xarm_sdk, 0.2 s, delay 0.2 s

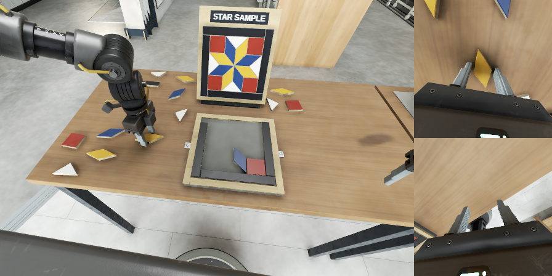R 380 -450 86, 0 1 -100, -39 -92 0, 62. L 495 271 17, 0 0 -100, 99 -10 0, 50. Base. Head 8 52. Camera 125 11 522, 61 9 -79, 14 -99 0
right.set_servo_cartesian([379.7, -450.3, 85.8, -179.8, 0.3, -23.0])
right.set_gripper_position(479)
left.set_servo_cartesian([495.4, 270.5, 16.7, -179.8, 0.1, 84.0])
left.set_gripper_position(390)
base.move(0.0, 0.0, 0.0)
head.move(8.0, 52.0)

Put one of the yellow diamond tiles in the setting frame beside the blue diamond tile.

right.set_servo_cartesian([379.7, -450.5, 85.7, -179.8, 0.3, -23.0])
left.set_servo_cartesian([495.2, 270.6, 16.7, -179.9, 0.1, 84.0])
left.set_gripper_position(370)
